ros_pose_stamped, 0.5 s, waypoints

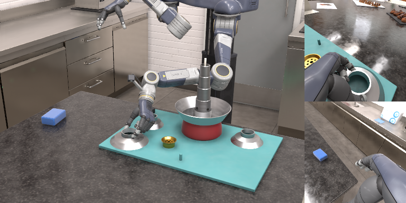R 473 -153 334, 24 34 -91, 82 -57 0, 96, tips 15 -12 123, 21 106 124, 4 106 125, -13 107 122, -28 104 102. L 719 330 50, 66 -11 -75, -17 -99 0, 34, tips 15 -12 124, 15 -80 125, 6 -44 72, -10 -40 63, -21 -40 57. Base. Camera 1536 1494 776, -57 -72 -39, -78 62 0
right_pose: {position: {x: 0.4729, y: -0.1527, z: 0.3344}, orientation: {x: -0.865, y: -0.454, z: -0.189, w: 0.099}}
right_gripper: {position: 0.0960}
right_thumb: {thumb_x: 0.0150, thumb_y: -0.0120, thumb_z: 0.1231}
right_index: {index_x: 0.0211, index_y: 0.1056, index_z: 0.1242}
right_middle: {middle_x: 0.0040, middle_y: 0.1062, middle_z: 0.1253}
right_ring: {ring_x: -0.0125, ring_y: 0.1067, ring_z: 0.1216}
right_little: {little_x: -0.0281, little_y: 0.1044, little_z: 0.1022}
left_pose: {position: {x: 0.7186, y: 0.3305, z: 0.0496}, orientation: {x: 0.931, y: -0.080, z: 0.355, w: 0.029}}
left_gripper: {position: 0.0345}
left_thumb: {thumb_x: 0.0147, thumb_y: -0.0124, thumb_z: 0.1245}
left_index: {index_x: 0.0151, index_y: -0.0799, index_z: 0.1253}
left_middle: {middle_x: 0.0063, middle_y: -0.0439, middle_z: 0.0716}
left_ring: {ring_x: -0.0099, ring_y: -0.0405, ring_z: 0.0630}
left_little: {little_x: -0.0208, little_y: -0.0396, little_z: 0.0568}
base: {forward: 0.0000, left: 0.0000, turn_left: 0.000}

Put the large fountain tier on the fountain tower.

right_pose: {position: {x: 0.4727, y: -0.1526, z: 0.3345}, orientation: {x: -0.865, y: -0.454, z: -0.189, w: 0.099}}
left_pose: {position: {x: 0.7038, y: 0.3327, z: 0.1378}, orientation: {x: 0.919, y: -0.171, z: 0.350, w: 0.064}}
left_gripper: {position: 0.0199}
left_thumb: {thumb_x: 0.0156, thumb_y: -0.0307, thumb_z: 0.1225}
left_index: {index_x: 0.0164, index_y: -0.0631, index_z: 0.1234}
left_middle: {middle_x: 0.0063, middle_y: -0.0439, middle_z: 0.0665}
left_ring: {ring_x: -0.0098, ring_y: -0.0405, ring_z: 0.0583}
left_little: {little_x: -0.0211, little_y: -0.0407, little_z: 0.0527}
base: {forward: 0.0001, left: 0.0000, turn_left: 0.000}
